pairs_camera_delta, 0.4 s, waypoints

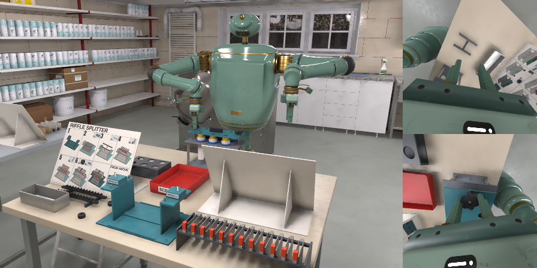R -32 -44 1828, -1 96 27, 11 -27 96, 36. L 411 -71 1602, -1 96 28, -11 27 -96, 40. Base. Camera 663, 1 -96 -27

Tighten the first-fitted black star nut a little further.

R: position x=+1 y=+0 z=+0 rotation rx=+0.0 ry=+3.6 rz=+1.0 grip=-35 | L: position x=+0 y=+0 z=+1 rotation rx=-0.1 ry=+0.5 rz=-0.1 | base forward=+0 left=+0 turn_left=+0.0
